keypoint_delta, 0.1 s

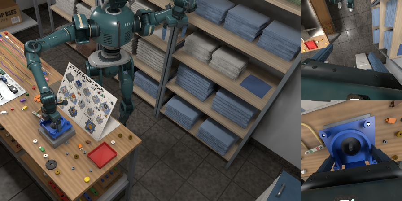R -395 1240 931, 0 100 -1, 76 0 -65, 103. L 229 816 1285, 0 100 0, 92 0 39, 110. Base. Camera 2206, 9 72 69, 99 -12 0

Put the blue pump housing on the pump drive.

R501506501506499494492499507 L500500500 B500500500
